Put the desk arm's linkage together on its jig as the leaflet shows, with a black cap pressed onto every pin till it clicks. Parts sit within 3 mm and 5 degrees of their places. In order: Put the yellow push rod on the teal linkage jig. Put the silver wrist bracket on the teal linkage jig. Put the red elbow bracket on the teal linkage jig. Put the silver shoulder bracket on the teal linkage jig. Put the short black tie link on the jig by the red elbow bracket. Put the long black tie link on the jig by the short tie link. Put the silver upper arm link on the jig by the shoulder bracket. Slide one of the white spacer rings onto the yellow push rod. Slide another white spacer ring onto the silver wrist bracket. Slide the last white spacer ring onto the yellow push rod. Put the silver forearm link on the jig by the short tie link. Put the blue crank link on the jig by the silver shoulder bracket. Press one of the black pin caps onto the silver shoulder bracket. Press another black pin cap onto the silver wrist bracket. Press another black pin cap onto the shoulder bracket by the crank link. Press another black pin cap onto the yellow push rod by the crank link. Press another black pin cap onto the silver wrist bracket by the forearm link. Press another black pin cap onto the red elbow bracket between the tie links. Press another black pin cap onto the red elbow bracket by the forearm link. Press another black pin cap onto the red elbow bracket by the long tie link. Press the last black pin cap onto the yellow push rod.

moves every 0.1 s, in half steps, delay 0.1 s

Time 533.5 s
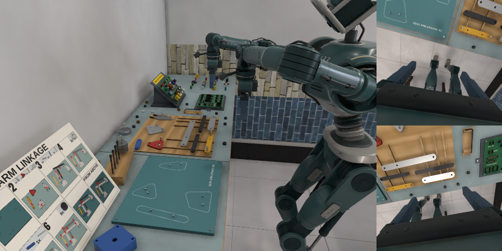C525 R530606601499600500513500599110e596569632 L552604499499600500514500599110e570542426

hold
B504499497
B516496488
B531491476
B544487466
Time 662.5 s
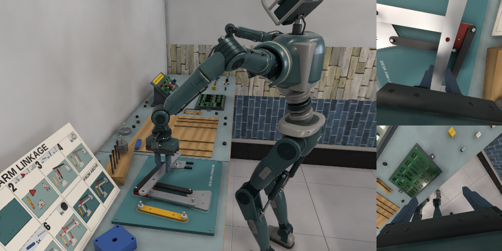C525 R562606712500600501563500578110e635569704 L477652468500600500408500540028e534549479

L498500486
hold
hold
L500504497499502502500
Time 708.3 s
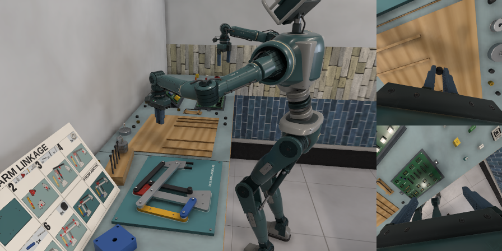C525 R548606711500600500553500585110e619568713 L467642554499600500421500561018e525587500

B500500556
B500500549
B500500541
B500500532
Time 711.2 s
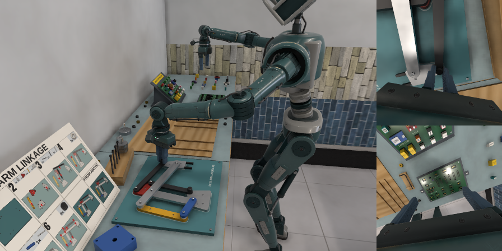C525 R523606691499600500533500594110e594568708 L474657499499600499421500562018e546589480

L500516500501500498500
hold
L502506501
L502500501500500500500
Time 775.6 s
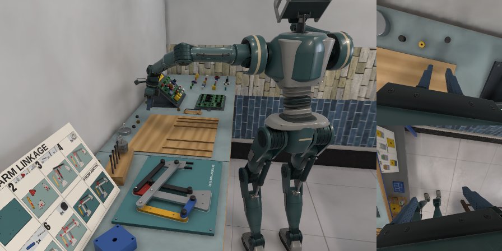C525 R669606729500600501598500519110e720568676 L444649625482598502516501599032e495563569

hold
hold
L481508505
L459518511
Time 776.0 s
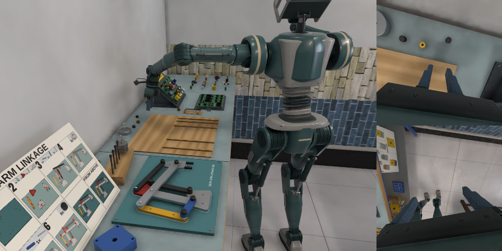C525 R669606729500600501598500519110e719568676 L443650625482598502516501599032e494564570

L437528520
L424532523
L431532520
L445528516
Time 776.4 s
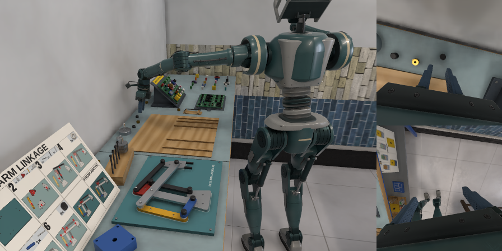C525 R668606729500600501598500519110e720568676 L428656630483599502516501599032e493576584

L468516508
hold
hold
hold
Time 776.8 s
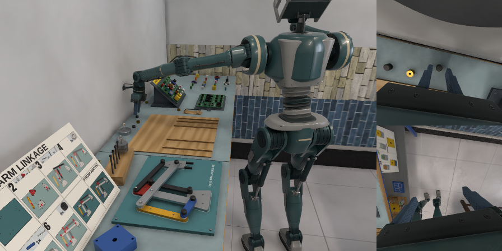C525 R669606729500600501598500519110e720568676 L424658631482598502516501599032e494581590

hold
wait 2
L500500497
hold
L500500500
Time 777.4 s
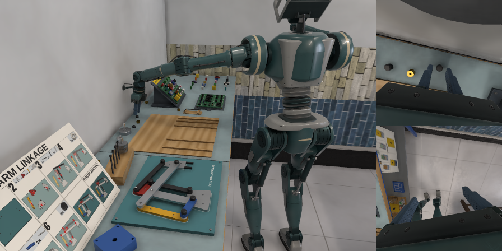C525 R669606729500600501598500519110e720568676 L424658631482598502516501599032e494581590

hold
hold
L499512502
L499522502
L499528504501502498500
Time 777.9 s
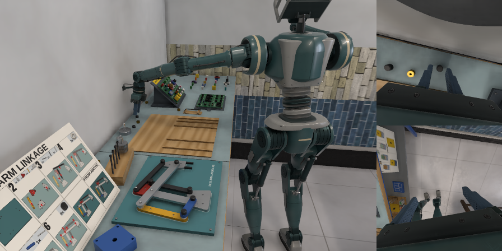C525 R669606729500600501598500519110e720568676 L424660631482598502516501599032e494582591

L498524503501502498477
L499516502
hold
hold
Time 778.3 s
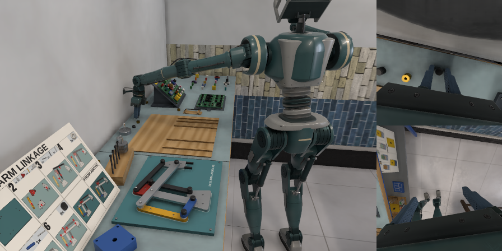C525 R668606729500600501598500519110e720568676 L424664631483599502517500599018e495585594

L500500500
hold
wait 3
L502478501
L510458503500496500500
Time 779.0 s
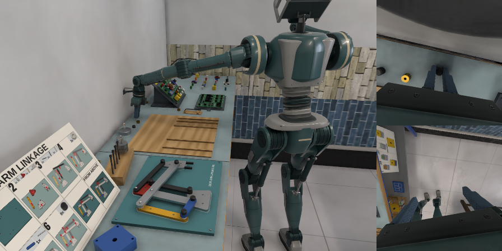C525 R668606729500600501598500519110e720568676 L424663632483599502517501598017e494584593

L534450506500490500500
L561454509500486500500
L581458512500482500500
L589462513498480499500
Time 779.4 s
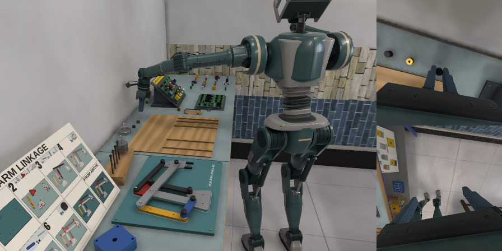C525 R668606729500600501598500519110e719568676 L436652633482598501507500600017e493573580

L579470513498482499500
L558480510498484499500
L532490504
hold
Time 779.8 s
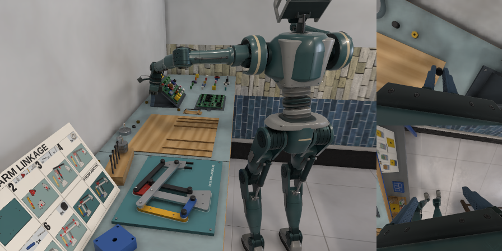C525 R669606729500600501598500519110e719568676 L448647635482598498497501600017e493567574

L502500501
hold
B500500501
B498501509
B495503523
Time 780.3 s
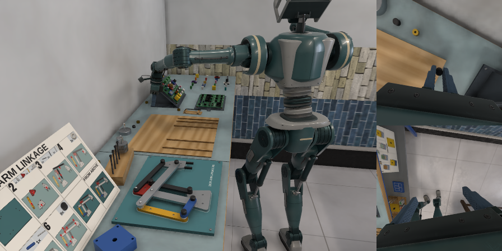C525 R667606730500600501598500520110e719568677 L448647634483598498496501600017e494568573

B492505539
B489507552
B487508562
B486509569
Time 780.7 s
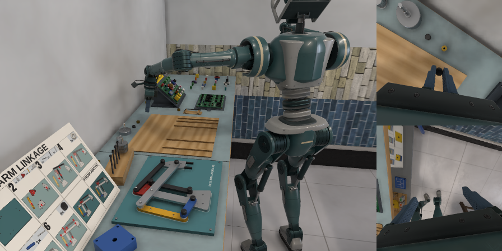C525 R644606729500600500594500534110e703568684 L441647602483598496481501598017e495568549

B485509571
B485509568
B487508561
B490506551
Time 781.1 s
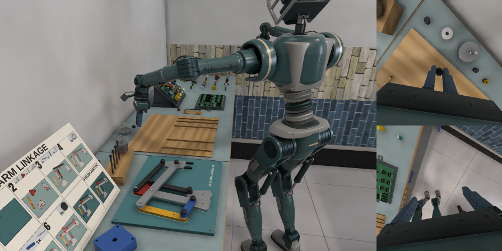C525 R612606722500600501585500552110e679568690 L439648557484598493462501592017e503567515

B492504538
B495503523
B498502510
B499503512
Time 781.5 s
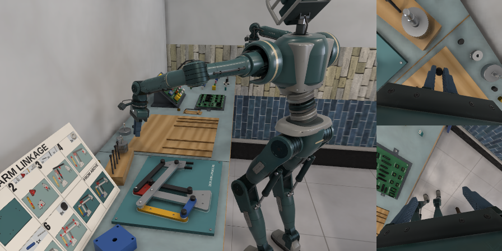C525 R601606717500600501581500559110e669568691 L441647539485598491455501589017e508567503

B497505526
B495509543
B492512556
B491513565
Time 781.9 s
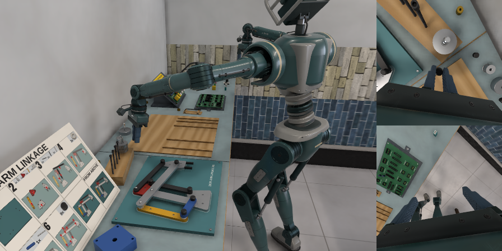C525 R582606710500600500574500567110e654568692 L445647515486598489445501583017e515568486

B490514570
B490514571
B491514567
B492512559
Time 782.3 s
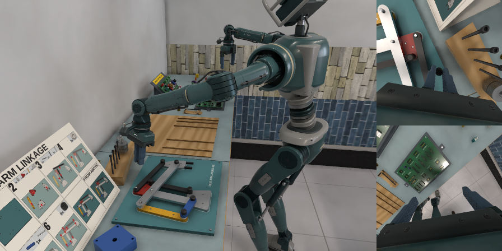C525 R552606691500600501558500581110e626568688 L458648471488598487429501570017e532567458

B494510547
B496506533
B498503517
hold
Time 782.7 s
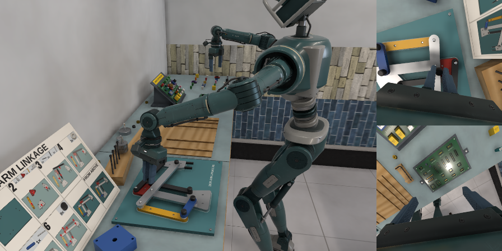C525 R538606679500600501549499587110e612568684 L468648451490598486422501562017e543567445

hold
hold
hold
L501502498
L504508495
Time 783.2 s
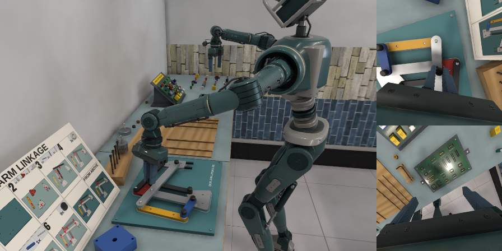C525 R539606679500600501549500587110e612568684 L468647451490598486422501562017e543567446

L509512492
L506508492499500502500
hold
L500500500
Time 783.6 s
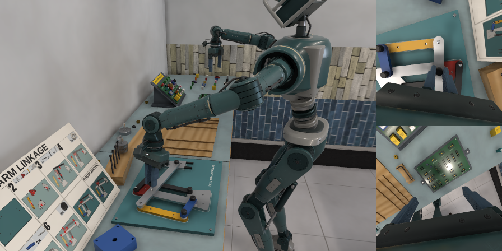C525 R539606679500600501549500587110e612568684 L469649450489598485422501562017e544567445

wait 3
L499500502
hold
L499500502
hold
hold
L500506500
L499512502
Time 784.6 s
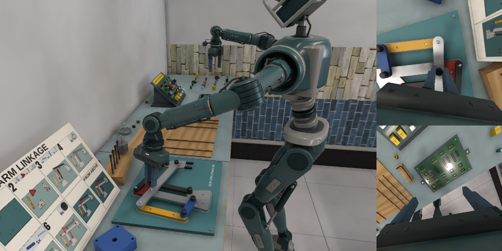C525 R539606679500600501549500587110e612568684 L469649450489598485422501562017e544567445

L499516502501500498500
L499516502
L500516500502500501500
L500514500
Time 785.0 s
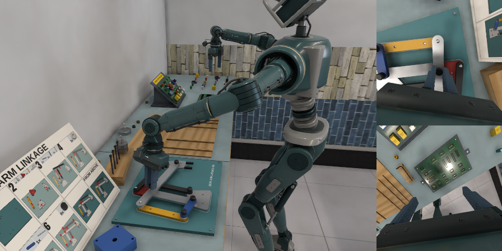C525 R539606679500600501549500587110e612568684 L469653450490598486422501562017e543569446

L500512500
L500510500
L500506500
hold
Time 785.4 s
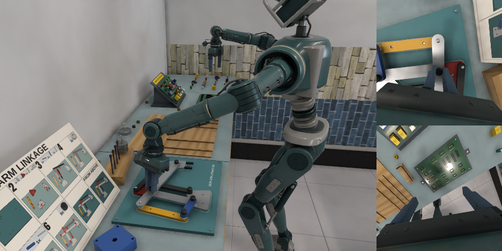C525 R539606679500600500549500587110e612568684 L469655450489598486422500562017e542569446

hold
L500510500
L500516500
L500518500
L499514502
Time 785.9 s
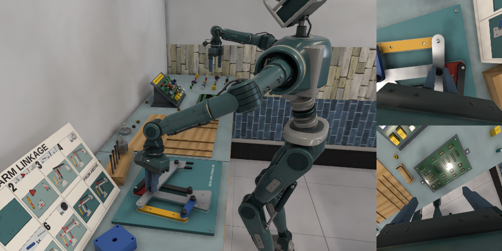C525 R539606680499600500549500587110e612568684 L469655450489598486422500562017e542569446

L499508502
L500500503
L500498503
L500496503
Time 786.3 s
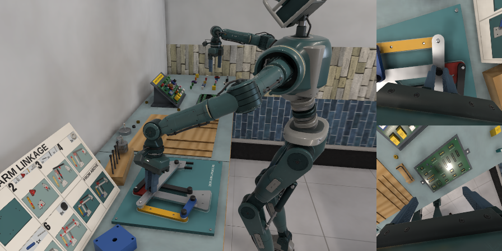C525 R539606679500600501549500587110e612568684 L469655450489598486422500562017e542569446

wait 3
L499498502
L499500502500500500515
L499500502500500500509
hold
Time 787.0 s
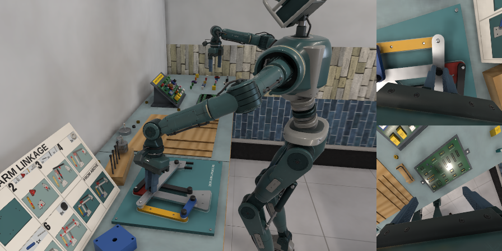C525 R539606679500600501549500587110e612568684 L468655450489598486422500562022e542569446

L501500498
L501498498
L501482498
L502462501500500500506
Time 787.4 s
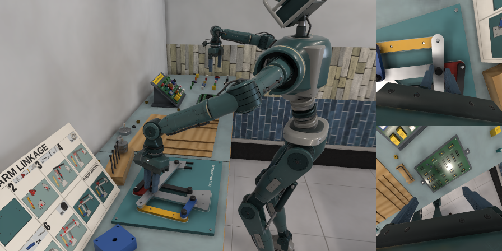C525 R539606679500600501549500587110e612568684 L469654450489598486422500562026e543569446

L502444501
L500436500
L500444500
L500458500
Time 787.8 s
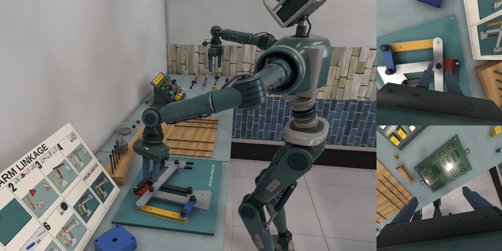C525 R539606679500600501549500587110e612568684 L469641450489598486422500562032e546565444

L500476500
hold
hold
hold
B500500497
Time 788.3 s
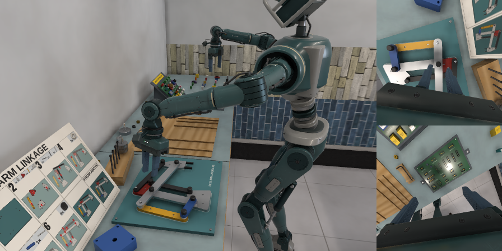C525 R539606679500600501549500587110e612568684 L469638450489598486422500562032e546564444

B499500490
B499501480
B498502469
B498503458
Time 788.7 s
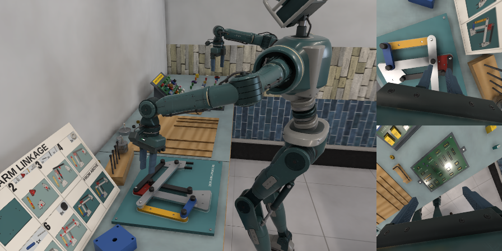C525 R546606683500600501554500584110e619568684 L463638458489598486425500566032e540564448

B497503448
B496504441
B496504434
B496505428
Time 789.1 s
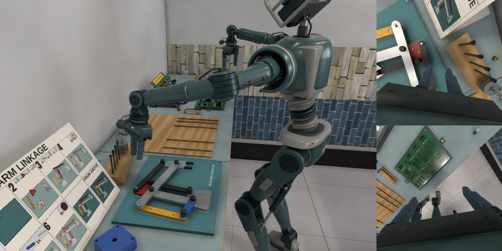C525 R569606692500600501568500574110e642568680 L449638485486598489438500578032e523564462

B496505424
B495505421
B495505420
B495505420
